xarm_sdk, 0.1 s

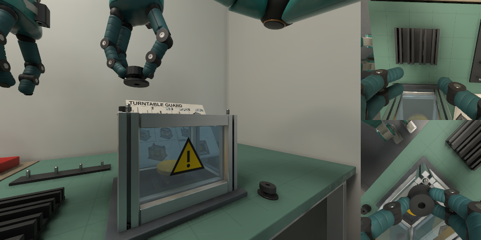R 397 -17 257, 0 0 -100, 55 83 0, 23, tips 0 -21 145, 12 18 146, -12 19 146. L 448 172 237, 0 0 -100, 99 13 0, 43, tips 0 31 145, 12 -30 146, -12 -30 146. Base. Head -17 0. Camera 187 -27 175, 96 -30 0, -30 -96 0
right.set_servo_cartesian([397.2, -16.9, 257.2, 179.8, 0.1, 146.6])
right.set_gripper_position(153)
right.move_thumb(0.0, -21.2, 144.9)
right.move_index(11.5, 18.1, 146.3)
right.move_middle(-11.5, 19.2, 146.2)
left.set_servo_cartesian([447.7, 171.9, 236.8, -179.8, 0.1, 97.7])
left.set_gripper_position(292)
left.move_thumb(0.0, 30.6, 145.3)
left.move_index(11.5, -29.9, 146.1)
left.move_middle(-11.5, -29.8, 146.3)
base.move(0.0, 0.0, 0.0)
head.move(-17.2, 0.0)

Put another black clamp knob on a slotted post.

right.set_servo_cartesian([392.1, -6.1, 246.2, 179.6, -0.1, 146.9])
right.set_gripper_position(56)
right.move_thumb(0.0, -9.6, 140.7)
right.move_index(11.5, 9.4, 143.0)
right.move_middle(-11.5, 10.4, 143.0)
left.set_servo_cartesian([447.7, 171.9, 237.1, -179.8, 0.1, 97.7])
left.set_gripper_position(294)
left.move_thumb(0.0, 31.3, 145.1)
left.move_index(11.5, -29.2, 146.0)
left.move_middle(-11.5, -29.1, 146.2)
base.move(-0.1, 0.0, 0.0)
head.move(-17.0, 0.0)
